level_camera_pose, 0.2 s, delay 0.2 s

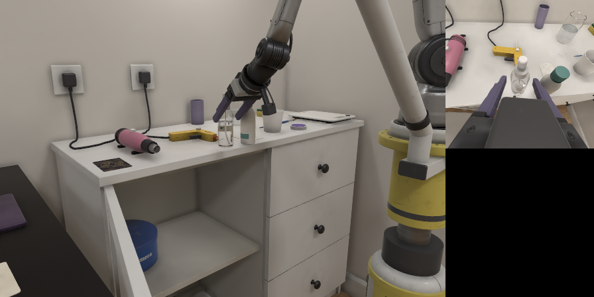R 13 132 871, -38 64 67, 87 0 50, 58. Camera 583, 0 24 97, 100 1 0
R503533468462564567587500550058

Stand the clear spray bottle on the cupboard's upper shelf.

R501536472462564567587500550058
